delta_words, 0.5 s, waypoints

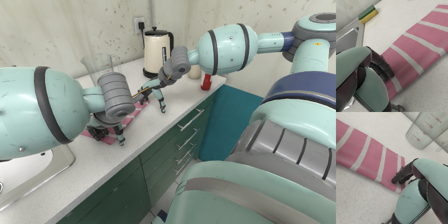R -59 330 433, 0 100 -1, -85 1 53, 92, tips 15 -4 124, 21 99 125, 5 107 122, -13 98 122. L -168 330 271, 2 100 0, 85 -2 -52, 57, tips 15 -12 124, 20 -84 125, 4 -84 125, -12 -82 122. Camera 347, 1 64 77, 100 -1 0

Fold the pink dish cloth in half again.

R right 28 up 27 near 15 tipaway 0 close 6t500499500i500499501m499491503r500500500 L right 26 up 22 near 16 cw 3 close 2t500500500i500502501m500503500r500500500
